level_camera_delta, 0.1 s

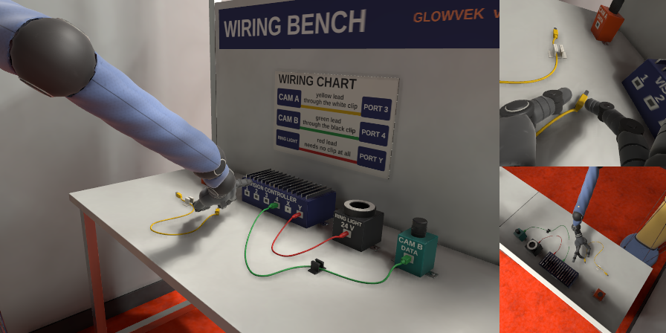R -109 467 1205, -14 54 83, 90 -29 34, 76, tips 0 -28 177, 15 127 155, -15 14 178. Base. Camera 518, 0 28 96, 100 -1 0

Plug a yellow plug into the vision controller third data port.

R504508511500497500499t500500500i500501500m500500500 B500500500
